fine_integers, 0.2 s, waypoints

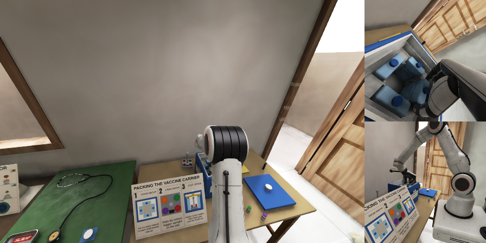R 505 -293 185, -26 3 -96, -10 -99 -1, 57, tips 21 13 177, 21 118 178, 9 64 89, -14 61 79, -32 59 72. Base. Camera 29 128 900, 84 -26 -47, -30 -96 0
50455,-29322,18487,-30904,1554,4122,5656,2080,1280,17689,2073,11777,17797,879,6354,8935,-1407,6083,7915,-3161,5922,7184,0,0,0

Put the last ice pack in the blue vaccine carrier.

50499,-29339,17721,-30919,1547,4030,4133,2078,3669,17491,2278,9408,17528,881,6308,8955,-1431,6077,7929,-3114,5921,7173,-25,-13,0
